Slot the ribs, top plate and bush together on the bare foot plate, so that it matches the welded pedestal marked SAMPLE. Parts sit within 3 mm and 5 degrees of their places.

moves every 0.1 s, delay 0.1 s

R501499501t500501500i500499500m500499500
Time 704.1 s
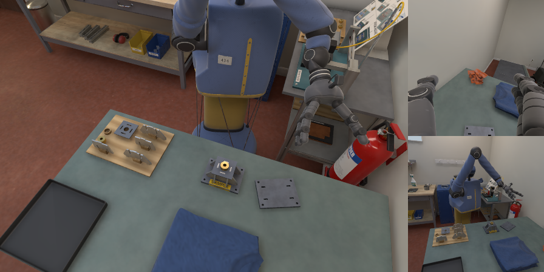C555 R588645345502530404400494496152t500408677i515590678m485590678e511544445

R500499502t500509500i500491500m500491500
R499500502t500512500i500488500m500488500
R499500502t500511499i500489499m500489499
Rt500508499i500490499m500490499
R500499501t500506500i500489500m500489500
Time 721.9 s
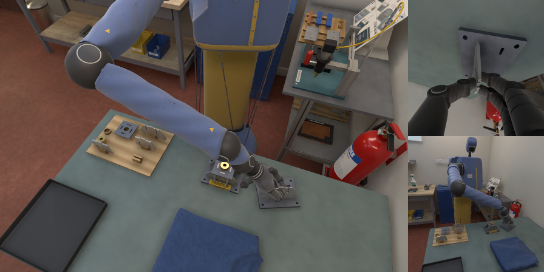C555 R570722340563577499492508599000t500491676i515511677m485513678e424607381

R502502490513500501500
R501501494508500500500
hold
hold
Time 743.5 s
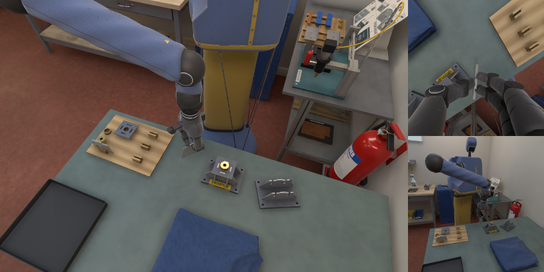C555 R490695375499600504450496586000t500488676i515509677m485509678e396565399

R541496484499482500500e538497477
R541497485499482500500e538497479
R541497485499482500500e537496481
R541497485499482500500
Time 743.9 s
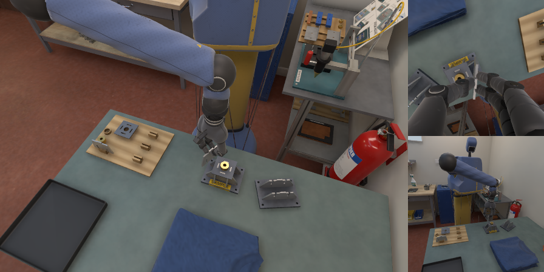C555 R507694367498600503429497570000t500488676i515509677m485509678e414563388

R541497485499482500500
R541498484500483500500
R541499484500483500500
R542499484499482500500e542498487
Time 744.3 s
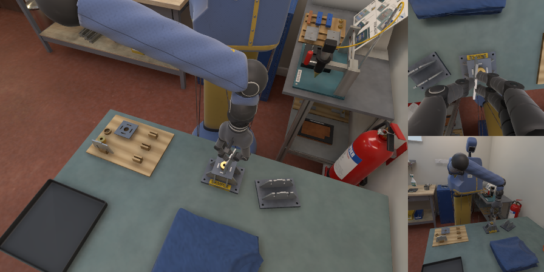C555 R525693360497600502413496548000t500488676i515509677m485509678e432562380

R542500484499482500500e544498488
R542500485499482500500e543499490
R541502485499482500500
R541503484499483500500
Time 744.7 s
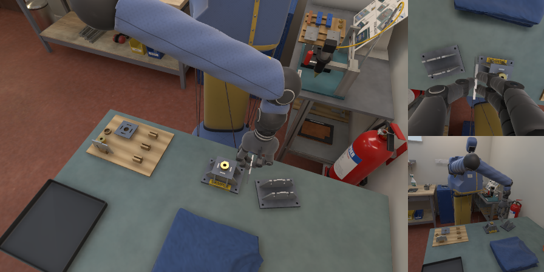C555 R543694352496600501403496523000t500488676i515509677m485509678e451561375

R541504484499483501500
R538507486500487501500
R533509489500491500500
R520511494
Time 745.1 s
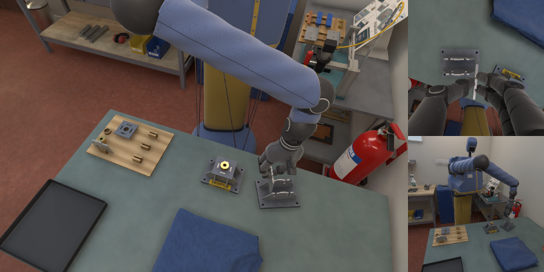C555 R560697345494600500400494499000t500488676i515509677m485509678e471563372

R509511498
R503506500499500499500
hold
R501498501499500500500
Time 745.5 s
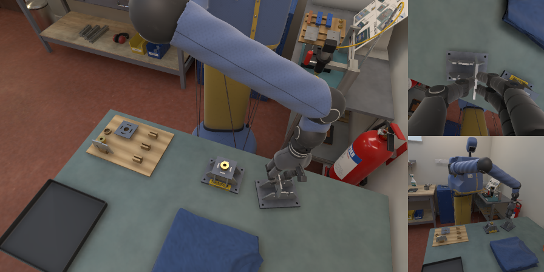C555 R565702343495600500400495495000t500488676i515509677m485509678e476566371

R501498501
R501499501
R502504502500500501500i500481490m500480491
R502509502500499502500
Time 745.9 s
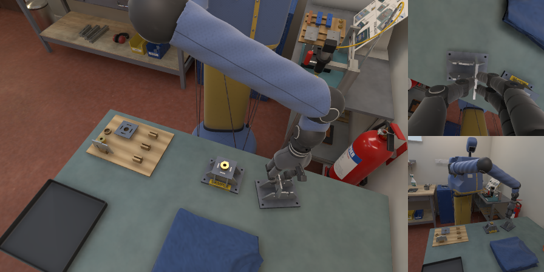C555 R565702343495600499400495495000t500488676i515509677m485509678e476566371

R502510502
R501509501499500501500
R501512501
R501514501
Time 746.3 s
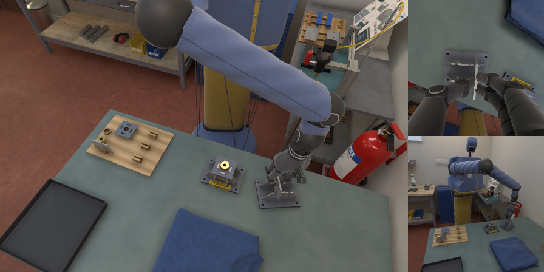C555 R566707343493600499400493494000t500488676i515509677m485509678e479569370

R501513501e505509499
R501510501
R501508501
R501506501
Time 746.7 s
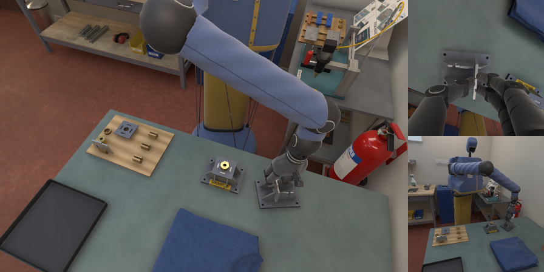C555 R566713343493600499400493494000t500488676i515509677m485509678e481573370

R501503502
hold
hold
R501495502
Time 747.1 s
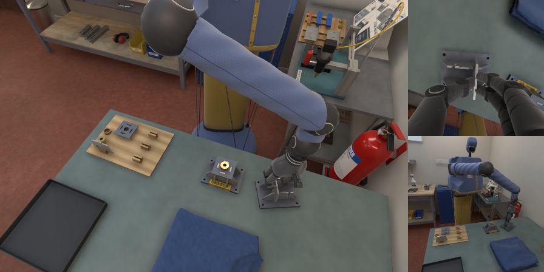C555 R566714343493600499400493494000t500488676i515509677m485509678e481574370

R501490502
R501491501
hold
hold
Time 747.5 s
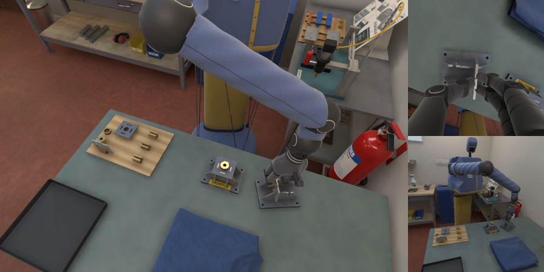C555 R566712343493600499400493494000t500488676i515509677m485509678e480572370

hold
hold
hold
R501499501
